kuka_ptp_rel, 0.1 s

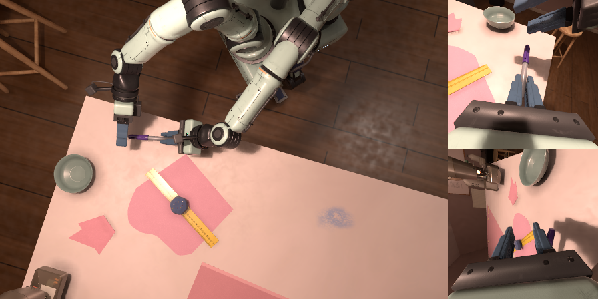R joints 108 -5 8 127 96 50 119, 79 -622 1028, 61 -56 -56, -62 11 -78, 40. L joints -69 80 -9 49 57 50 91, 130 -518 968, -43 -68 -59, -85 53 0, 12. Torso joints 340. Camera 340 -429 2025, -9 5 -99, 48 88 0

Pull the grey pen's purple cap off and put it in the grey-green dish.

R: PTP_REL {A1 -0.15, A2 -0.05, A3 0.16, A4 0.40, A5 0.51, A6 -0.20, A7 -0.50}
L: PTP_REL {A1 -1.26, A2 -0.99, A3 -0.83, A4 1.78, A5 1.14, A6 -3.67, A7 1.81}
L: GRIP(6.3)
